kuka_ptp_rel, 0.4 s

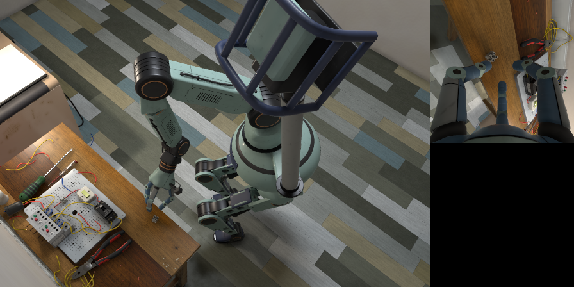R joints -5 46 137 -42 -52 40, 337 173 64, 36 57 -74, 92 -8 38, 44, tips 0 -30 146, 26 15 146, -26 15 147. Torso joints 138. Camera 225 747 1394, -8 -53 -84, -100 7 6

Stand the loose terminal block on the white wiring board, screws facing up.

PTP_REL {A1 0.42, A2 1.16, A3 1.03, A4 -1.27, A5 -1.91, A6 1.23}
GRIP(44.5)
